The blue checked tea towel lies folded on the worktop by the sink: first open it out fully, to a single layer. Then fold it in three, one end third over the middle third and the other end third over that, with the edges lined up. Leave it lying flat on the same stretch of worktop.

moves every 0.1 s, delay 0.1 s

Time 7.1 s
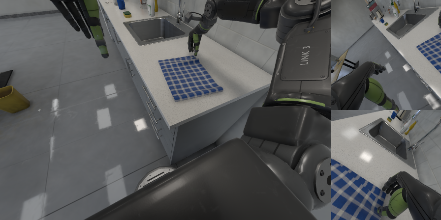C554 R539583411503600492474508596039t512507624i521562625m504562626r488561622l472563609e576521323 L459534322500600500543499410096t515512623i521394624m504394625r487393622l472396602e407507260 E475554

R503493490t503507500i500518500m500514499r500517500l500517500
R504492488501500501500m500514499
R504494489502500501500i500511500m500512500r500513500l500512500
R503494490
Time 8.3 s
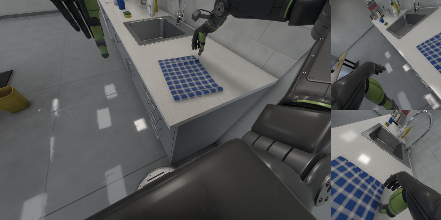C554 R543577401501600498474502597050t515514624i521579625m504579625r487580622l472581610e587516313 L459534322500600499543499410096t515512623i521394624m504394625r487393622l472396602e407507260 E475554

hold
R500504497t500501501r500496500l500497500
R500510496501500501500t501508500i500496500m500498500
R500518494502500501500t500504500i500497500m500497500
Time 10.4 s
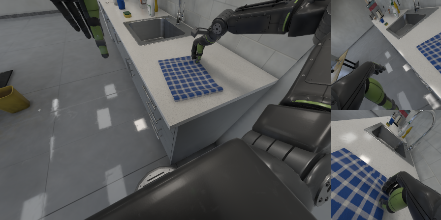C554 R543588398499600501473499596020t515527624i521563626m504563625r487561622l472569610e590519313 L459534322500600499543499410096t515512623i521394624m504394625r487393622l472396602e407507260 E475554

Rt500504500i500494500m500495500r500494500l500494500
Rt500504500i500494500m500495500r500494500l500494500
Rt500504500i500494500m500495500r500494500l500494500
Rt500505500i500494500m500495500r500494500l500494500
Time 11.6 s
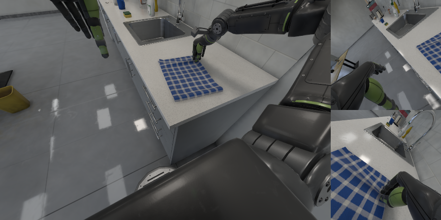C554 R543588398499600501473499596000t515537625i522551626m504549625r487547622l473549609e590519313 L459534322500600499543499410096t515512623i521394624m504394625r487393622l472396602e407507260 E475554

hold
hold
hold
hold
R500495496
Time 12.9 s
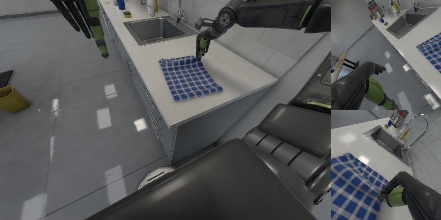C554 R544580393499600502474498596000t516539625i521550625m506548626r487547622l473549609e594516308 L459534322500600500543499410096t515512623i521394624m504394625r487393622l472396602e407507260 E475554

hold
hold
R500494498e499494500 L500495498e501496500
R500488499e499488500 L499489498e501490500
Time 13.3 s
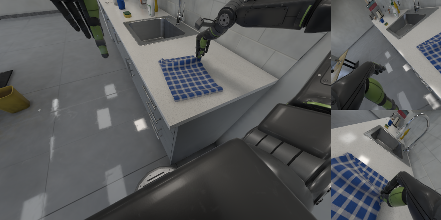C554 R544580393499600502474498596000t516539625i521550625m506548626r487547622l473549609e594517308 L459534322500600499543499410096t515512623i521394624m504394625r487393622l472396602e407507260 E475554

R499482499e499483501 L499482498e501483501
R499477499e500480500 L499477498e501479501
R499472498e500478499 L500473499e503477501
R500474498e500479500 L500475499e502478501
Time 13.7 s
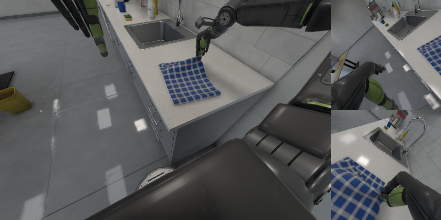C554 R544579393499600502474498596000t516539625i521550625m506548626r487547622l473549609e594517307 L459533322500600499543499410096t515512623i521394624m504394625r487393622l472396602e407508260 E475554

R500476499e500479500 L500477498e501479501
R500478499e500480501 L499479498e500479500
R499477499e500479500 L499478498e501479500
R499478498e500480500 L499478498e501479501
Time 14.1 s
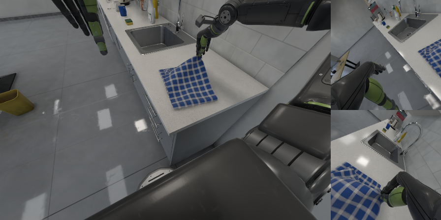C554 R544578393499600502474498596000t516539625i521550625m506548626r487547622l473549609e594517307 L459532322500600499543499410096t515512623i521394624m504394625r487393622l472396602e407507260 E475554

R499477498e500480500 L499478498e501479501
R500478498e500480501 L499479499e501480501
R500479499e499480501 L500479499e501480501
R500480499e499481501 L500481498e501481501
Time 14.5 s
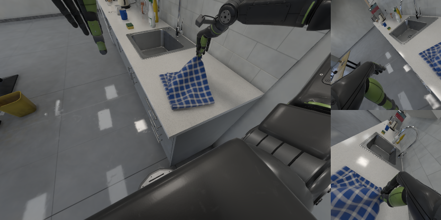C554 R544578393499600502474498596000t516539625i521550625m506548626r487547622l473549609e594517307 L459532322500600500543499410096t515512623i521394624m504394625r487393622l472396602e407507260 E475554

R499482498e500482501 L499483498e500482501
R499487498e500484502 L499487498e498485501
hold
R500498498
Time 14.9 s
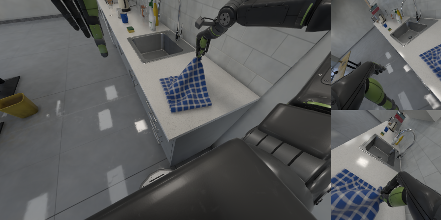C554 R544580393499600502474498596000t516539625i521550625m506548626r487547622l473549609e594516307 L459533322500600500543499410096t515512623i521394624m504394625r487393622l472396602e407507260 E475554

hold
hold
hold
hold
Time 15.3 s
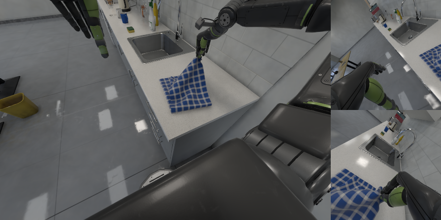C554 R544580393499600502474498596000t516539625i521550625m506548626r487547622l473549609e594516307 L459533322500600499543499410096t515512623i521394624m504394625r487393622l472396602e407507260 E475554

R499498499 E499491
E496468
E493441
E491424
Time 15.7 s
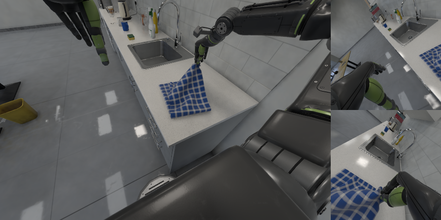C550 R543581392499600502473498596000t516539625i521550625m506548626r487547622l473549609e594517307 L458535321500600499544499410096t515512623i521394624m504394625r487393622l472396602e407508258 E474550

E491429
E494453
hold
hold
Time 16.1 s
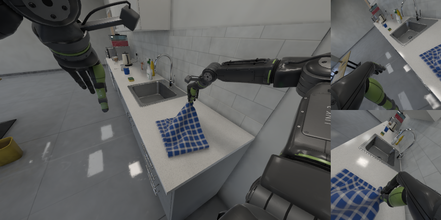C534 R537587392499600502470498595000t516539625i521550625m506548626r487547622l473549609e591524308 L455541318500600499547499412096t515512623i521394624m504394625r487393622l472396602e406515253 E472534

hold
hold
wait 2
R499490496503501500500 L501502498504501500500t500494501i500506501m500507500r500507500l500505503
R499480494505501501500 L503506498508502500500t500489501i500512501m500512500r500512500l500509505
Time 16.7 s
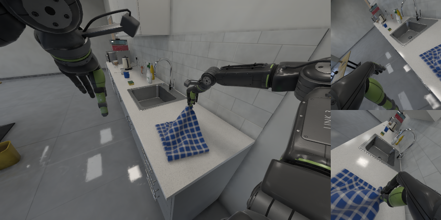C533 R537588392499600502469498595000t516539625i521550625m506548626r487547622l473549609e591524308 L455542317500600499547499412096t515512623i521394624m504394625r487393622l472396602e406515253 E472533

R498469491508502502500 L505510497512504500500t500487501i500514501m500512500r500512500
R498463490510503502500 L507512497515505500500t500487500i500512500m500512500r500512500l501510504
R498459489511503502500 L508514498516505499500i500506500m500507500r500506500l501508503
R498460490510503502500 L508514498517505499500t500490500i500505500m500503500r500507500
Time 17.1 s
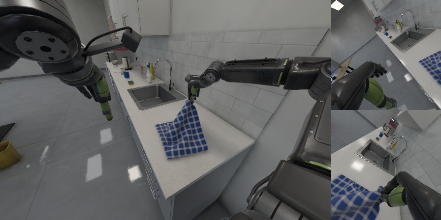C533 R536576390497599513472486595000t516539625i521550625m506548626r487547622l473549609e594521302 L457546318500599516542515410075t515498624i521409626m504407625r488407622l472405607e401518251 E472533

R498460490510503502500 L508515499517506500500t500496500i500504500m500504500l500504501
R498460490511503502500 L508515499517506500500t500489500i500505500r500504500
R498461490511503502500 L508515498516505499500t501477497i500512499m500508499
R498461490510502502500 L507515498516505499500t500497500i500502500m500501500e493512502
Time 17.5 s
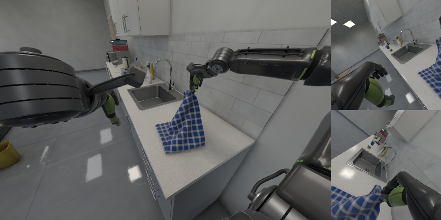C533 R535559387495595529477470593000t516539625i521549625m506548626r487547622l473549609e598518295 L461552319503591541535537414060t515489624i521415626m504413625r488414622l473413609e396523251 E472533

R497460490510502502500 L507515499517506500500t500508500i500497500m500501500r500501500e495513504
R497460490511503503500 L508515499517506500500
R497460489511503503500 L508515498517505499500
R496461489510502502500 L508514498516505499500
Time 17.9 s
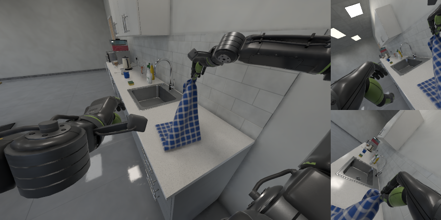C533 R534542384492589544482455588000t516539625i521549625m506548626r487547622l473549609e600515290 L465559320508578562528558423057t515488624i521416625m504416625r488415622l473413609e393529253 E472533

R495462489510502502500 L508513499516506500500
R495462489511501502500 L508513499517506500500
R495463488510501502500 L508513498517505499500e502522512
R494464488509501502500 L508512498517505499500
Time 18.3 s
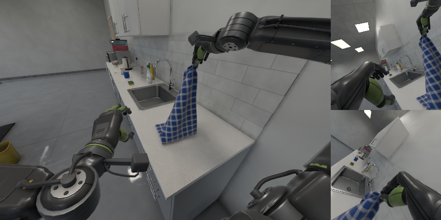C533 R532525380491581558486441580000t516539625i521549625m506548626r487547622l473549609e600512285 L469565320515561578522575438060t515490624i521416625m504416625r488415622l472413609e393540257 E472533

R493464488510500502500 L509511498517505500500
R492464487510500502500 L509511498517506500500
R492465487510500502500 L508510498517506499500e505522509
R491465487509499502500 L508510498517505499500e507521510
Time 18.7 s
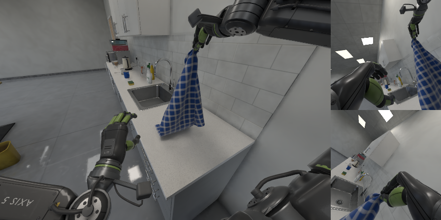C533 R529509376489572569489430571000t516539625i521549625m506548626r487547622l473549609e598508281 L473570320522539589519588457060t515490624i521416625m504416625r488415622l472413609e395550262 E472533

R490465486509499502500 L509509498517505500500
R491466486509499502500 L510508498517506500500e506527507
R490466486509498502500 L509508499517506499500e503531503
R490466486509498501500e496496499 L509509498517506499500e504534501
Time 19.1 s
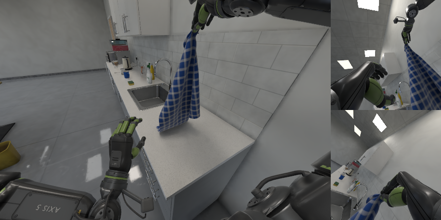C533 R526494372486561578490421561000t516539625i521549625m506548626r487547622l473549609e596505278 L478573320529516594516596479060t515490624i521416625m504416625r488415622l472413609e398560266 E472533

R490466486510499501500e497499504 L509509498517506500500e504534500
R490468487509499502500 L508509499517505500500e506533499
R490467487509498502500e495496501 L508508499517505499500e508530499
R490466486509498502500e495498506 L509509498517506499500e510528500
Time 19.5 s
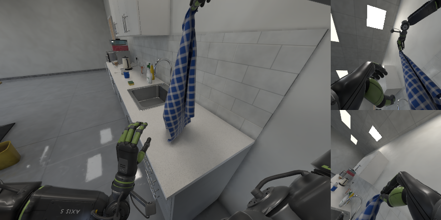C533 R521480367483550585491413549000t516539625i521549625m506548626r487547622l473549609e594503278 L482577320537491593516599503060t515490624i521416625m504416625r488415622l472413609e400575266 E472533

R490467486509499502500e494497505 L509508498517506500500e511526500
R491469488509499502500e493495501 L509508499516505500500e512524500
R492475490507499501500e495497504 L507506499512504500500e511518500
R495483492505499501500e498501508 L504504499508503500500e507512500
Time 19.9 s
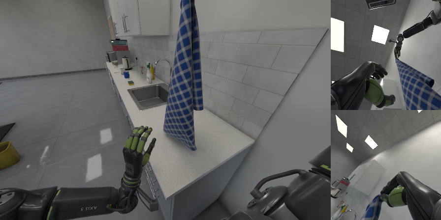C533 R517465362480538590492407537000t516539625i521549625m506548626r487547622l473549609e592501279 L487580320544469584518595526060t515490624i521416625m504416625r488415622l472413609e405586266 E472533

R498491495e500503507 L501501499504502500500e504506500
hold
hold
hold
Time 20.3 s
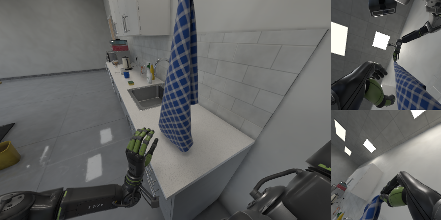C533 R516461361479534592493406533000t516539625i521549625m506548626r487547622l473549609e591502281 L488581320547463580519593532060t515490624i521416625m504416625r488415622l472413609e406590266 E472533

hold
hold
R499499497 L500498498
L499498497
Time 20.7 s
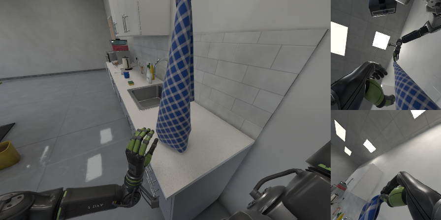C533 R516461361479534592492406533000t516539625i521549625m506548626r487547622l473549609e591502281 L488581320547463580519593532060t515490624i521416625m504416625r488415622l472413609e406590266 E472533

hold
hold
hold
hold
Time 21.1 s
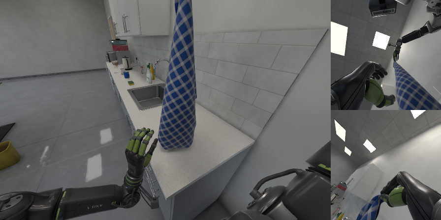C533 R516461361479534592492406533000t516539625i521549625m506548626r487547622l473549609e591502281 L488581319547463580519593532060t515490624i521416625m504416625r488415622l472413609e406590266 E472533

hold
hold
hold
hold
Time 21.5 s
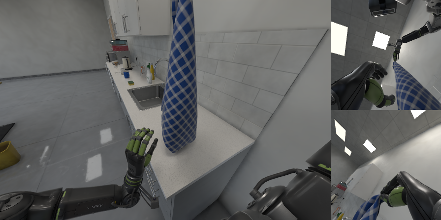C533 R516461361479534592492406533000t516539625i521549625m506548626r487547622l473549609e591502281 L488581319547463580519593532060t515490624i521416625m504416625r488415622l472413609e406589266 E472533

hold
hold
hold
hold
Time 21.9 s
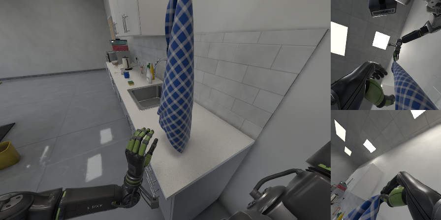C533 R516461361479534592492406533000t516539625i521549625m506548626r487547622l473549609e591502281 L488581319547463580519593532060t515490624i521416625m504416625r488415622l472413609e406590266 E472533

hold
hold
hold
hold
